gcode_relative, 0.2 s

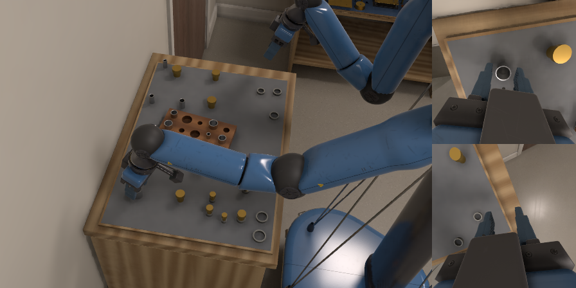R 411 -353 114, 33 -8 -94, -23 -97 0, 40. L 705 170 49, 23 -8 -97, -33 -94 0, 41. Base. Camera 435 811 1070, 7 -62 -78, -99 -16 4

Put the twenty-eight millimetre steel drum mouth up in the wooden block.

T2 G91 G1 X0.7 Y-0.4 Z-6.1
